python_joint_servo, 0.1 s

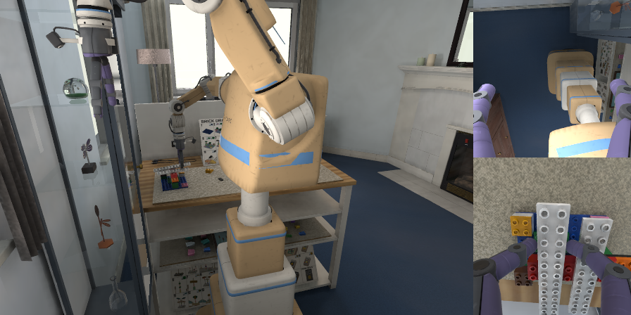R joints 93 87 -121 100 -62 -5 7, 240 -550 103, 0 0 -100, -8 100 0, 31, tips 0 -25 146, 0 23 146. L joints 154 -5 -144 65 -84 76 -140, 397 182 545, 4 0 -100, 0 -100 0, 126, tips 0 75 146, 0 -74 147. Torso joints 584. Base. Camera 262 804 641, -22 -91 -35, -97 24 -1
right.servo_j([1.631, 1.522, -2.113, 1.749, -1.082, -0.082, 0.128])
right.gripper.move(0.031)
right.move_thumb(0.000, -0.025, 0.146)
right.move_index(0.000, 0.023, 0.146)
left.servo_j([2.682, -0.079, -2.507, 1.128, -1.473, 1.333, -2.442])
left.gripper.move(0.126)
left.move_thumb(0.000, 0.075, 0.146)
left.move_index(0.000, -0.074, 0.147)
torso.move(0.584)
base.move(0.000, 0.000, 0.000)

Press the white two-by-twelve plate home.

right.servo_j([1.648, 1.534, -2.095, 1.759, -1.118, -0.081, 0.128])
right.move_thumb(0.000, -0.024, 0.145)
right.move_index(0.000, 0.024, 0.145)
